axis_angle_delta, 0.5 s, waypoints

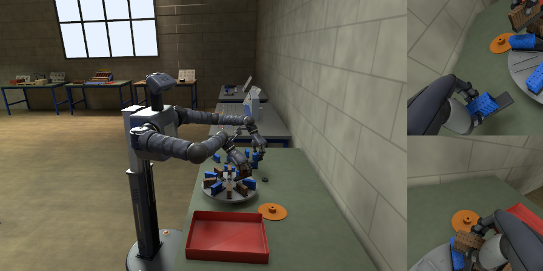R 558 5 990, 25 28 -93, 75 -67 0, 17, tips 15 30 124, 25 62 125, 7 62 125, -10 41 57, -21 40 52. L 589 273 972, 1 0 -100, -78 63 0, 17, tips 14 -31 124, 23 -63 125, 5 -63 125, -10 -42 56, -22 -42 51. Base. Camera 761 -1270 1645, -31 89 -33, 95 32 -3

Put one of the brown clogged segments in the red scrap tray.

right position: -0.2 -10.7 -1.7; rotation: 0.00 0.01 1.00 21.7; gripper: 0.2; thumb: 0.3 2.8 -1.1; index: -0.3 -1.6 -0.6; middle: -0.1 -1.5 -0.7; ring: -0.1 0.2 -0.1; little: 0.0 0.2 -0.1
left position: -1.4 -8.7 0.8; rotation: -0.02 0.04 -1.00 10.3; gripper: 0.2; thumb: 0.3 -3.4 -1.6; index: -0.3 1.9 -0.8; middle: 0.0 1.8 -0.8; ring: 0.0 0.0 0.0; little: 0.1 0.0 0.0
base: 0.0 0.0 0.0
